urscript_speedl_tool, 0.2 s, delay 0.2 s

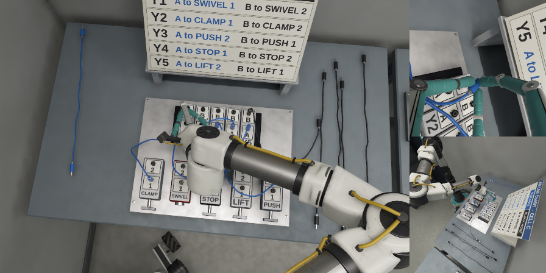R -62 954 315, -20 68 70, 73 -37 57, 9, tips 0 -11 198, 7 4 197, -11 7 199. Base. Camera 1083, -1 97 24, 100 1 0

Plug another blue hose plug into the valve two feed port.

speedl(in_tool([-0.045, -0.033, 0.017, 0.00, 0.00, 0.00]), a=5)
rq_move(255)
set_thumb([0.000, 0.000, 0.000])
set_index([0.000, 0.000, 0.000])
set_middle([0.000, 0.000, 0.000])
set_base([0.000, 0.000, 0.00])
